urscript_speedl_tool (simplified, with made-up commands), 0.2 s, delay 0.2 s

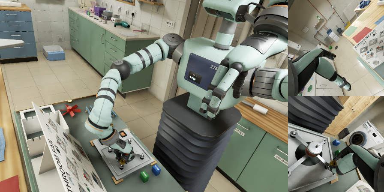R 0 595 502, 0 100 0, 99 0 -15, 7, tips 13 25 104, 13 53 105, 6 37 53. L 152 144 262, 0 100 0, 76 0 65, 81, tips 13 10 103, 18 -89 104, 3 -90 105. Base. Camera 1512, 7 51 86, 99 -14 0

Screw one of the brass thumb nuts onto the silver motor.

right: speedl(in_tool([-0.001, 0.000, 0.017, 0.00, 0.00, 0.00]), a=5)
right: rq_move(255)
right: set_thumb([0.000, 0.000, 0.000])
right: set_index([0.000, 0.000, 0.000])
right: set_middle([0.000, 0.000, 0.000])
left: speedl(in_tool([0.000, 0.000, 0.000, 0.00, 0.00, 0.00]), a=5)
left: rq_move(0)
left: set_thumb([0.000, 0.000, 0.000])
left: set_index([0.000, 0.000, 0.000])
left: set_middle([0.000, 0.000, 0.000])
set_base([0.000, 0.000, 0.00])
